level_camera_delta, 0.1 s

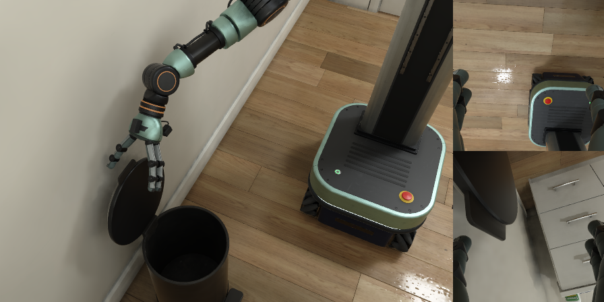R -217 866 614, -30 69 -66, 81 -19 -56, 126, tips 0 -75 146, 12 74 147, -12 74 147. L 593 850 485, 0 100 0, -90 0 43, 126, tips 0 75 145, 12 -74 147, -12 -74 147. Camera 1499, 1 78 62, 100 -1 0

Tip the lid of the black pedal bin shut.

R499515495500500500500i500500500m500500500 L500500500500500500500
